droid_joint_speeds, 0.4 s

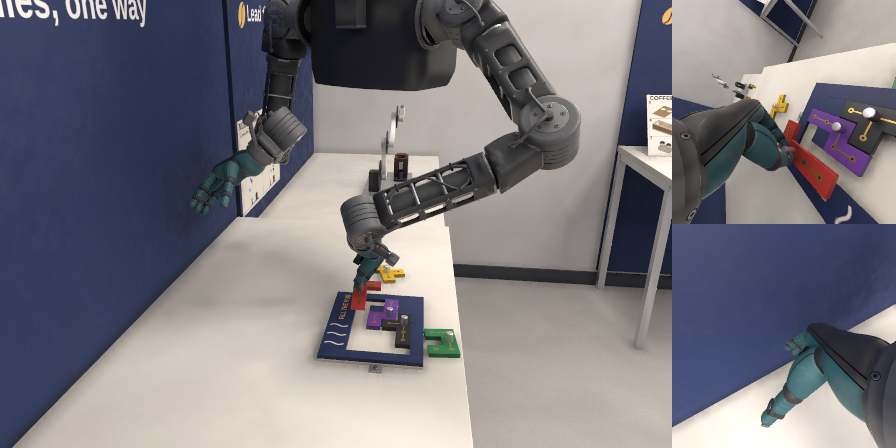R joints 3 11 -46 118 -40 -108 150, 438 -120 237, 74 8 -67, -11 -97 -24, 96, tips 15 -12 123, 21 106 124, 4 106 125, -13 107 122. L joints 34 50 -77 101 93 -74 -142, 274 157 73, 3 -39 -92, 99 12 -1, 2, tips 15 -35 125, 16 -59 126, 7 -45 64, -10 -42 57. Torso joints 529. Base. Camera 1133 775 589, -73 -59 -34, -62 78 -1

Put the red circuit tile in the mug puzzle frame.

[0.00, 0.00, 0.00, 0.00, 0.00, 0.00, 0.00, 0.00, 0.000, 0.000, 0.000, 0.000, 0.000, 0.000, 0.000, 0.000, 0.000, 0.000, 0.000, 0.000, -0.02, -0.08, -0.02, -0.19, -0.01, -0.04, -0.18, 1.00, 0.000, 0.000, 0.000, 0.000, 0.000, 0.000, 0.000, 0.000, 0.000, 0.000, 0.000, 0.000, 0.000, 0.000, 0.000, 0.000]
